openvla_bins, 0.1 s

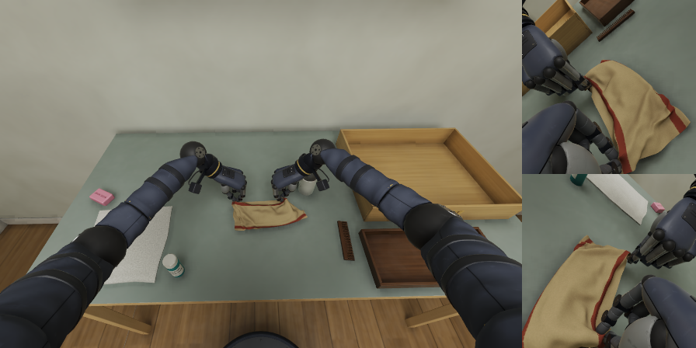R 73 81 770, 1 66 75, -100 5 -4, 0, tips 8 47 121, 21 51 123, 7 45 63, -10 43 56, -22 42 51. L -86 85 766, 0 66 75, -100 -1 1, 0, tips 15 -41 123, 17 -53 124, 7 -45 63, -10 -43 56, -22 -42 51. Base. Head 0 49. Camera 674, 0 -66 -75

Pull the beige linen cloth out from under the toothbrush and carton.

128 126 120 128 128 128 0 128 128 128 128 128 128 128 128 128 128 128 128 128 128 128 127 126 120 128 128 128 0 128 128 128 128 128 128 128 128 128 128 128 128 128 128 128 128 128 128 128 128
